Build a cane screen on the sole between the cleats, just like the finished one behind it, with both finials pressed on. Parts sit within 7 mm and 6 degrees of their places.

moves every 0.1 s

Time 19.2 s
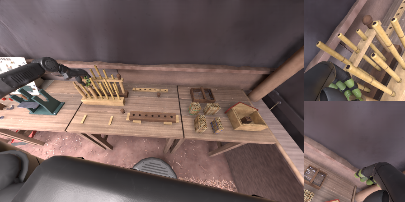C552 R618515323501600500517499598096t515488623i521606624m504606625r487607622l472604602e632529256 L396620379493600503448499414000t517458624i521445622m503441622r488429622l473427609e373558282 E510552

L500497499
L500490500
L500480500
L501467499
L502457495
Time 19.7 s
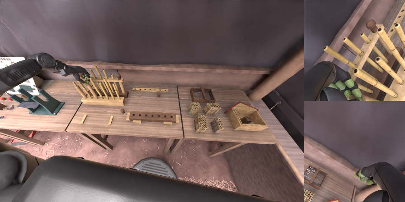C552 R618515323501600500517499598096t515488623i521606624m504606625r487607622l472604602e632529256 L396613379493600503448499414000t516457624i521445622m503440623r488429622l473427609e373557282 E510552

L507457487
L512466478
L518480470
L524491466500499500500
L534499468
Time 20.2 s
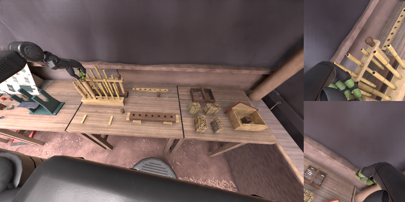C552 R618515323501600500517499598096t515488623i521606624m504606625r487607622l472604602e632529256 L402599368492600504449500414000t516457624i521445622m503440623r488429622l473427609e370555272 E510552

L545502472
L553502479
L556502485500499500500
L558502489
Re500501500 L556503491e508497525
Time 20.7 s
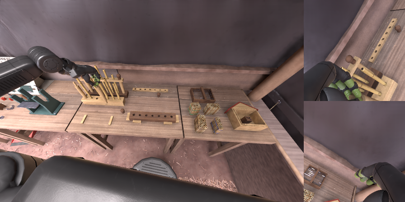C552 R618515323501600500517499598096t515488623i521606624m504606625r487607622l472604602e632529256 L428601358492600504450500413000t516457624i521445622m503439623r488429622l473427609e370555274 E510552

L554502491499499499500e510495529
L554499491e513495532
L555501491500499499500e517497536
L556502491500499500500e521496540
L558502490500499500500
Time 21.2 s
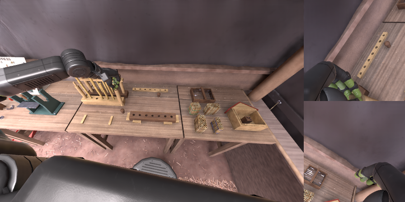C552 R618514323501600500517499598096t515488623i521606624m504606625r487607622l472604602e632529256 L455602353493600503452499413000t516457624i521445622m503439623r488429622l473427609e377553291 E510552

L559502489
L559502489500499500500
L558502489
L556502489e544497541
L556502489501499499500e548497538
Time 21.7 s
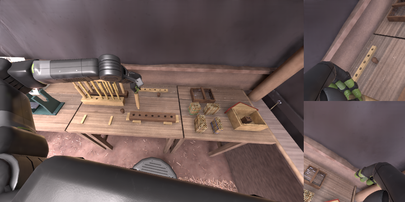C552 R618515323500600500517499598096t515488623i521606624m504606625r487607622l472604602e631529256 L481603349492600503453499412000t516457624i521445622m503439623r488429622l473427609e396552313 E510552

L556501491e553496535
L556501491500499500500
L555501491500499500500
L554503490
L554504490
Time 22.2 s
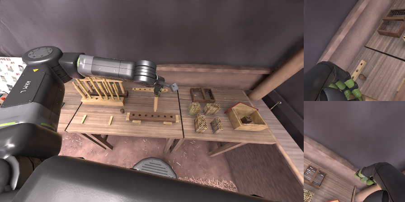C552 R618515323500600500517500598096t515488623i521606624m504606625r487607622l472604602e631529256 L513605344492600503454499411000t516457624i521445622m503439623r488429622l473427609e424552328 E510552

L553505490500499500500e560503512
L550509490e555504508
L543513492e547506504
L530516494501499499500
L517514496
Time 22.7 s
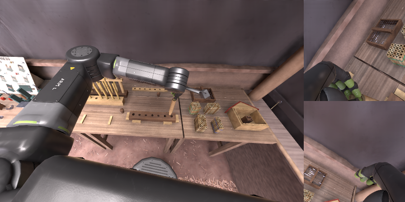C552 R617514322500600500517500598096t515488623i521606624m504606625r487607622l472604602e630528256 L536609340492600503455499410000t516457624i521445622m503439623r488429622l473427609e448553331 E510552

L506508498
hold
hold
hold
hold
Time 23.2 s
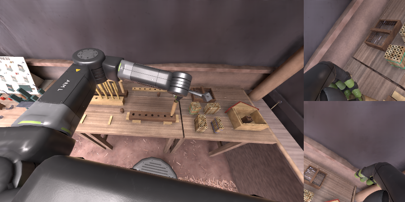C552 R617513322500600500517499598096t515488623i521606624m504606625r487607622l472604602e630528256 L538612340492600504456500410000t516457624i521445622m503439623r488429622l473427609e451555331 E510552

hold
hold
L497499499
hold
hold
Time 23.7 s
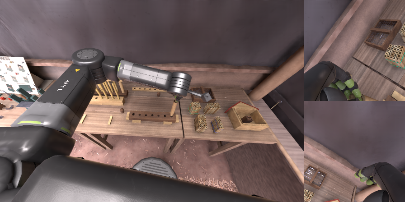C552 R617513322500600500517500598096t515488623i521606624m504606625r487607622l472604602e630528256 L537612340492600504456500410000t516457624i521445622m503439623r488429622l473427609e450555331 E510552

hold
hold
L500504498
L502509498
L502511498
L500510500
